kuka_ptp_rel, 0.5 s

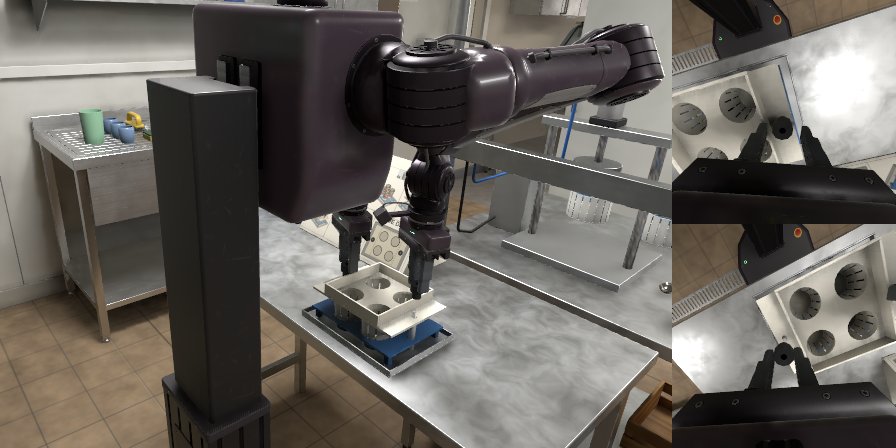R joints 99 20 -123 128 -61 -11 -148, 286 -74 1020, 0 0 -100, 34 94 0, 26. L joints 80 39 -113 126 -70 -24 154, 289 128 980, 0 0 -100, 34 94 0, 45. Torso joints 908. Base. Camera -412 -619 1501, 61 69 -39, 76 -65 4

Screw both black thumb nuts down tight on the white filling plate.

R: PTP_REL {A1 -3.03, A2 -0.53, A3 -2.18, A4 -2.72, A5 2.31, A6 -2.95, A7 -2.08}
R: GRIP(0.0)
L: PTP_REL {A1 -0.05, A2 0.12, A3 -0.06, A4 -0.02, A5 0.10, A6 -0.07, A7 -0.17}
